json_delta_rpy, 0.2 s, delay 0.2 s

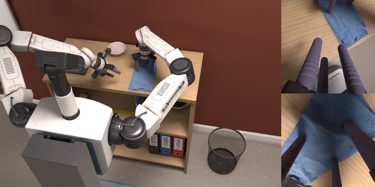R 712 -139 394, 0 0 -100, 100 0 0, 91. L 561 1 482, 45 -41 -79, -29 -91 31, 40. Camera -610 -492 1731, 63 19 -75, 23 -97 -6

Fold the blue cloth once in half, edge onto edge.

{"right": {"position": {"x": 8.9, "y": 0.0, "z": 0.0}}}
